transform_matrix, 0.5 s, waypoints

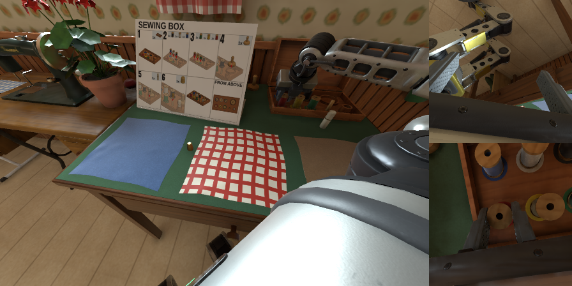R 372 -566 825, 35 -35 -87, -70 -71 0, 30. L 191 334 893, -8 -37 -93, 97 -23 0, 110. Base. Head -35 46. Camera 106 -46 1104, 57 -40 -72, -57 -82 0
right matrix: 0.617 -0.702 0.354 0.372 -0.610 -0.712 -0.348 -0.566 0.497 -0.001 -0.868 0.825; gripper: 0.030
left matrix: 0.218 0.972 -0.084 0.191 0.901 -0.233 -0.365 0.334 -0.375 0.004 -0.927 0.893; gripper: 0.110
base: 0.000 0.000 0.000
head: -0.612 0.803

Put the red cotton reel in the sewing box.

right matrix: 0.617 -0.702 0.354 0.372 -0.610 -0.712 -0.348 -0.566 0.497 -0.001 -0.868 0.823; gripper: 0.045
left matrix: 0.218 0.972 -0.084 0.191 0.901 -0.233 -0.365 0.334 -0.374 0.003 -0.927 0.893
